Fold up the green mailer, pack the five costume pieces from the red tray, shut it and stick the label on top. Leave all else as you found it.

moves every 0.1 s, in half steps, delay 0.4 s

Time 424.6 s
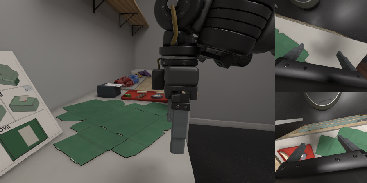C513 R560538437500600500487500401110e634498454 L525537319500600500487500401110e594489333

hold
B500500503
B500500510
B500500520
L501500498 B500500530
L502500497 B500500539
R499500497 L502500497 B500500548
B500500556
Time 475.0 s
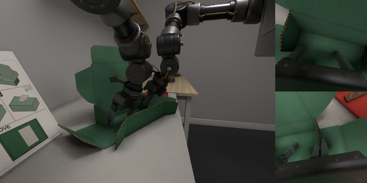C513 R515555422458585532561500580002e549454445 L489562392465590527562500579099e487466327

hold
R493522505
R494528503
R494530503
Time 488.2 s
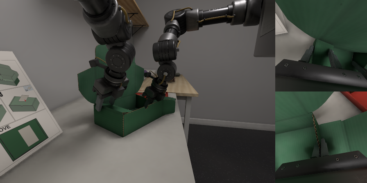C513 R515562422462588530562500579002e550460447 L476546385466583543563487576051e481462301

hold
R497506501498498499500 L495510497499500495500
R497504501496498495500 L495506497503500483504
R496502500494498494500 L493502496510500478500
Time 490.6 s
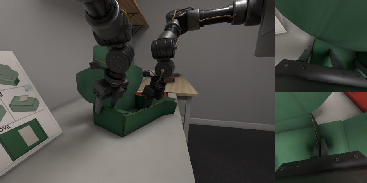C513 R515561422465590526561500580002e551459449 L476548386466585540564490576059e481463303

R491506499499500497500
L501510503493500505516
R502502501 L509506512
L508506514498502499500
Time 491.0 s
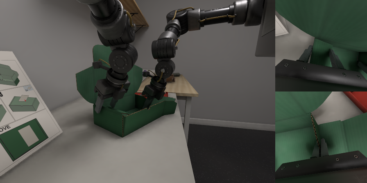C513 R515561423465590526560500580002e551459449 L476548385465585539565492576056e481463304

R496504495
hold
R499504495 L498502496
L499502497
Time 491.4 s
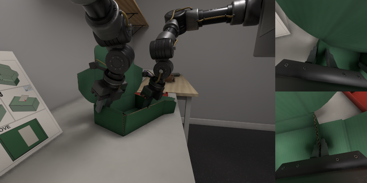C513 R514561423466590527561499579003e551459449 L474548385463585538564494577031e481463305

hold
hold
hold
hold
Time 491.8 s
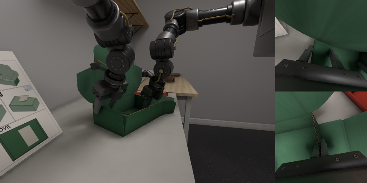C513 R514561423466590527561500579002e551459449 L474549386464585538565493576058e481463305

hold
L500502500500500500492
R500502500 L501504498497496501500
R498502499496498495500 L502508497494492499487
R498500499 L502512497494494499500
R500500500496500495500 L502516497496498500500
R500502500496500495500 L500518496496500502492
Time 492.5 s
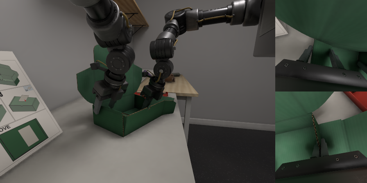C513 R514561423466590527561500579002e551459449 L475549386464585538565493576058e481463305

L499520495495500501500
L498524496495500501490
L497526494495502501500
L495530493493502500490
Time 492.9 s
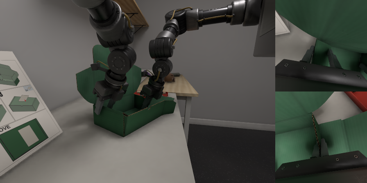C513 R514561423468591525561500580002e552459450 L474550385462586534562496579047e482463308

L493532492493500500500
R497502501500500500500 L497502501500500500500
hold
L496502502
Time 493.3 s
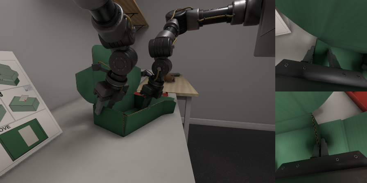C513 R514561423468592524561500580002e552459451 L474550384460586533562498579043e482463309

L499502502497500501490
hold
hold
hold
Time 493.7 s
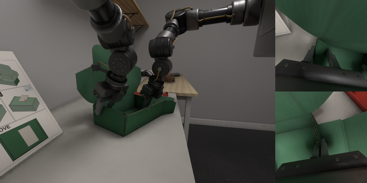C513 R514561423468592524561500580002e552458451 L474550384461586534562497579041e482464308

hold
L502502501499500502490
L502502501499500502514
L500508500
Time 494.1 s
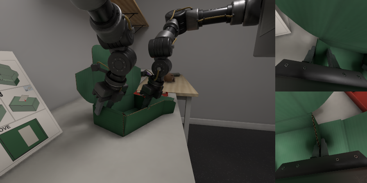C513 R514561423469592524561500579002e552458451 L474550384461586534562497579039e482464308

L497514498
L497510498497500501487
L497504498
L497502498500500500500
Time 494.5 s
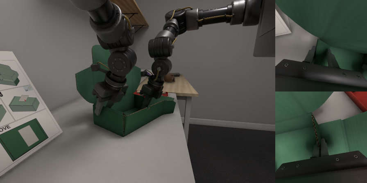C513 R514561423469592524561500579002e552458451 L474550384461585534562497579040e482464308

hold
R499502502
hold
L498504499497500501496
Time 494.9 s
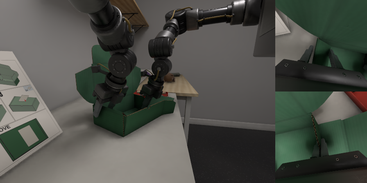C513 R514561423468592524561500580002e552458451 L474552384461586533562498579050e482465308

hold
hold
hold
L499506497498500499492
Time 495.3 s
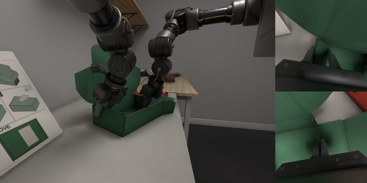C513 R514561423468592524560500580002e552458451 L473552384461586534562497579043e482465308

L501510494496500500500
L502514492494500499490
L502516492493500500500
L502518492
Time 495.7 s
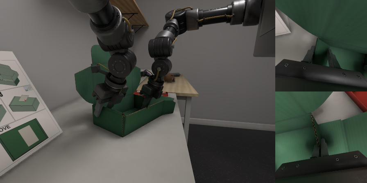C513 R514561423468592524560500580002e552458451 L473552384460586533562498579042e482465308

hold
hold
hold
L504516493496502500504
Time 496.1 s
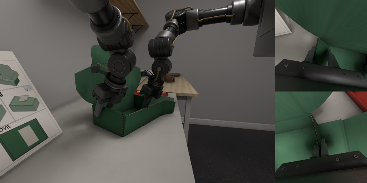C513 R514561423468592524560500580002e552458451 L473552384460586532561499579038e482465309

hold
L503514495
L503514495494500499504
hold
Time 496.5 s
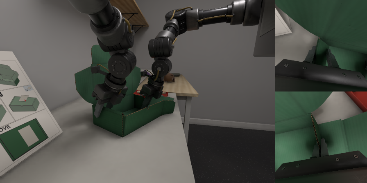C513 R514561423468592524560500580002e552458451 L473552383460586532561500579037e482465309

L503512495
hold
hold
L503510495496502500490
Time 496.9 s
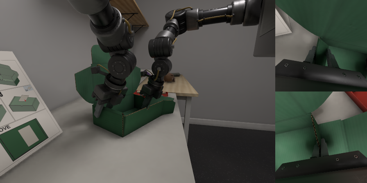C513 R514561423468592524560500580002e552458451 L473553383459586532561500579035e482465309

L501512494
L499514495495500501490
L497518494495500501490
L497518494494500503500
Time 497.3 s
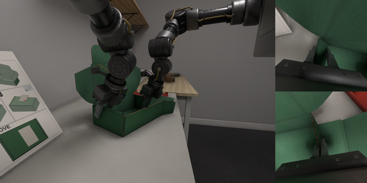C513 R514561423468592524560500580002e552458451 L473553383460586531561500579034e482465309

L497518494
L497518494493500500490
hold
hold
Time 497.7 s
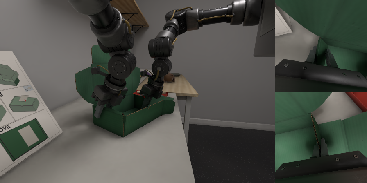C513 R514561423468592524560500580002e552458451 L473553383459586531562501579031e482465308

L499516495495500501500
hold
L498514496495500501504
hold
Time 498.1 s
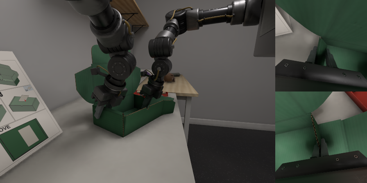C513 R514561423468592524560500580002e552458451 L473554382459586531562501579028e482465308

hold
hold
L499512497497500501504
hold
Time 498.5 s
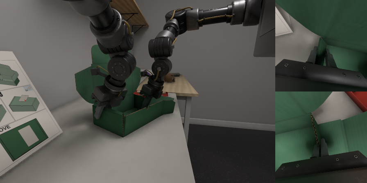C513 R514561423468592524560500580002e552458451 L472554382459586530562502579027e482466309

hold
hold
hold
hold
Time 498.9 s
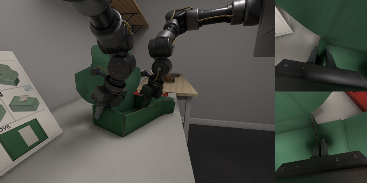C513 R514561423468592524560500580002e552458451 L472554382459586530562502578025e482466309

hold
hold
hold
hold
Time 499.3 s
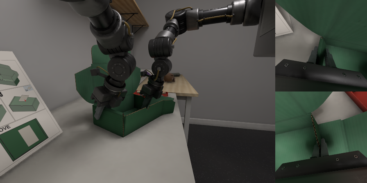C513 R514561423468592524560500580002e552458451 L472554382459586530562502578024e482466309

L502508501497500501504
L500512500
L500514500497500501490
L498516499495500501500
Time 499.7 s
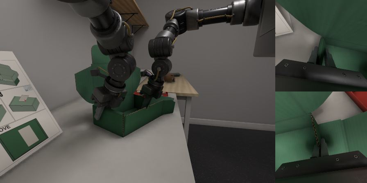C513 R514561423468592524560500580002e552458451 L472555382459586529562503579023e482466309

L500518500494500503500
hold
L502512501496500502494
hold
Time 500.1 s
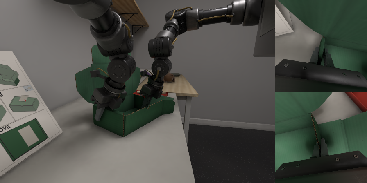C513 R514561423469592524561500580002e552458451 L472556381458586529562503579016e482466309

L502510501
hold
hold
hold
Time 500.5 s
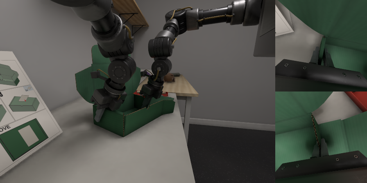C513 R514561423468592524561500580002e552458451 L472557381457586527561506579016e482467310

hold
L500512500496502502500
L498514496494502506500
L497518494493500505500
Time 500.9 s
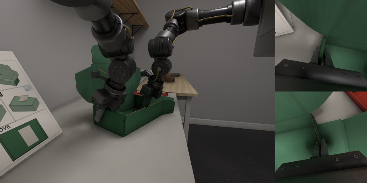C513 R514561423468592524561500580002e552458451 L472557381457586527561506579015e482467311

L497520494493500505500
L496526495
L496530495
L493532496
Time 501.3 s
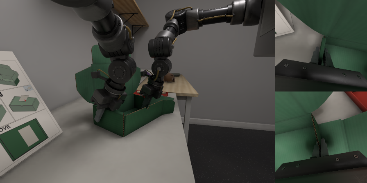C513 R514561423468592524561500580002e552458451 L471557381456586526562508578015e483467311

L493534496
L493536496
L493538496
hold
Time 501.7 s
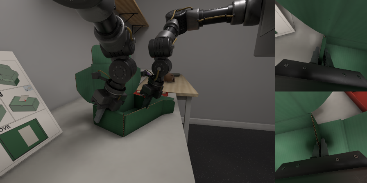C513 R514561423468592524560500580002e552459451 L471558380457587523561510578015e483467313

L492534498503502511500
L492534498
hold
hold
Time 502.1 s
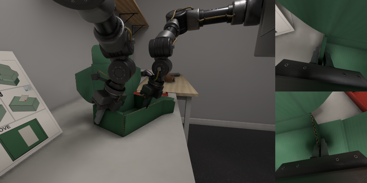C513 R514561423468592524560500580002e552459451 L472559380458588521561510578015e483468313

hold
hold
hold
hold
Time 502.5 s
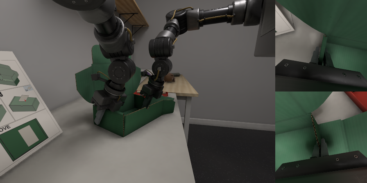C513 R514561423468592524560500580002e552459451 L472559380458588521561510578015e483468314

hold
hold
hold
hold
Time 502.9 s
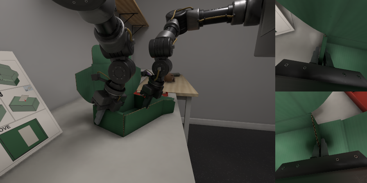C513 R514561423468592524560500580002e552459451 L472559380458588521561510578015e483468314

hold
hold
hold
L492532498
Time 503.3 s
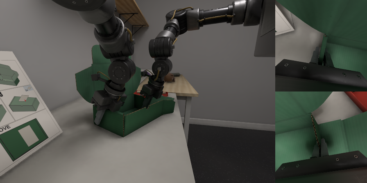C513 R514561423468592524560500580002e552459451 L472559380458588521561511578015e483468314

L492534498
L492536498
hold
hold
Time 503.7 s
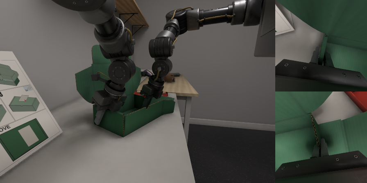C513 R514561423468592524560500580002e552459451 L472559380458588521561511578015e483468314

hold
L492536498
hold
hold
L494530503509502508500
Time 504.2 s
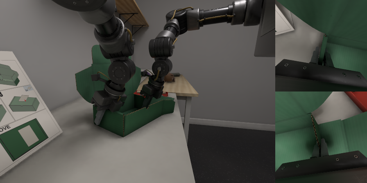C513 R514561423468592524560500580002e552459451 L472559380458589521561511578015e483468314

R497502501500500500526 L496524507514502504490
L496522507
L494522506511504509493
L494522506507504511494
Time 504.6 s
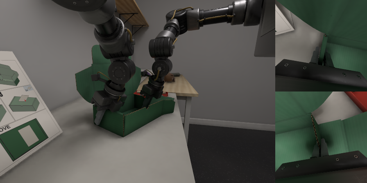C513 R514561423468592524560500580002e552459451 L472559380458589521561511578015e483468314

L493522505506504510494
L493522505505504512494
R498498499
R506466494
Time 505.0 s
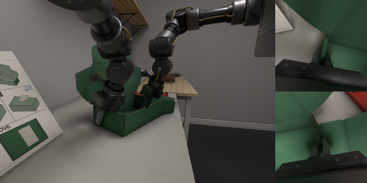C513 R514561423468592524560500580017e552459451 L472559380461589524560505580012e483468311

R514430487500502500500
R518412485
R523416483499502497472
R542440471497502494500e495430476
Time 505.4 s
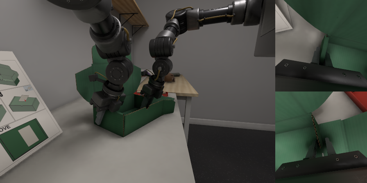C513 R514560423468592524560500580028e552458451 L472559380462589525561504579011e483468311

R563468458494502490500e490438464
R578490448492500486500e489464466
R584504447490500485500e490492473
R585518449489502487500e487512470
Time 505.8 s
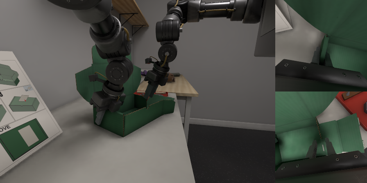C513 R519543419468592524561501579028e552446451 L472559380462589525561504579011e483468311

R579532455491502488500
R555552469494500490500
R525570484
R507580495
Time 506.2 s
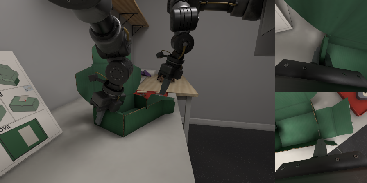C513 R535539409475595519562500579000e550438444 L472559380462589525561504579011e483468311

R500576507498500499500
R489550535495500501500
R478520561492500507500e543524598
R472504569488500509500
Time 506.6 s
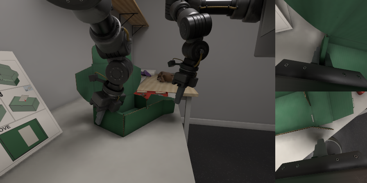C513 R547549402481597516562500578000e547447439 L472559380462589525561504579011e483468311

R469504558485500510500
R461502544484500512500
R454500531484500512500
R449502521484498507500
